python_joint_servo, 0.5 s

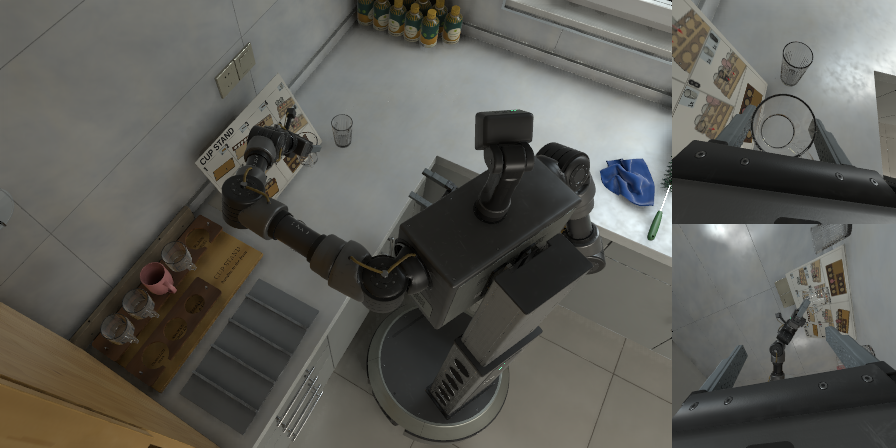R joints -27 19 -45 137 22 0 -93, 342 -84 196, 90 39 20, 12 21 -97, 110. L joints 93 27 -110 77 -32 16 -98, 683 100 179, 26 -61 -75, -92 -39 0, 77. Torso joints 762. Base. Camera -254 535 1468, 43 -24 -87, -55 -83 -5
right.servo_j([-0.469, 0.332, -0.778, 2.384, 0.388, 0.006, -1.626])
right.gripper.move(0.110)
left.servo_j([1.631, 0.475, -1.914, 1.347, -0.558, 0.282, -1.708])
left.gripper.move(0.077)
torso.move(0.762)
base.move(0.000, 0.000, 0.000)

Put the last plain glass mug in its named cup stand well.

right.servo_j([-0.469, 0.330, -0.780, 2.383, 0.387, 0.007, -1.629])
left.servo_j([1.632, 0.481, -1.914, 1.354, -0.557, 0.281, -1.708])
left.gripper.move(0.067)
base.move(0.000, 0.000, 0.116)
